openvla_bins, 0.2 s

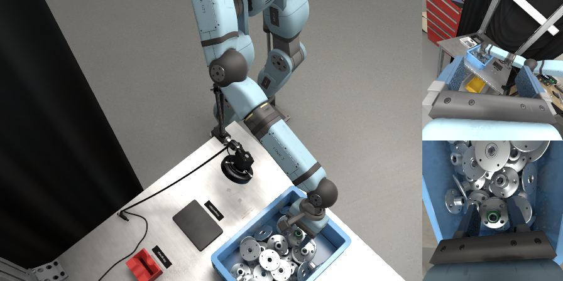R 240 262 1173, -24 74 63, -70 -58 41, 50. L 543 -382 1042, -44 83 -34, -87 -49 -7, 94. Camera 1257, -5 -48 -88

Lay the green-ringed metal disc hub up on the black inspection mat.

128 128 128 128 128 128 27 128 128 128 128 128 128 255
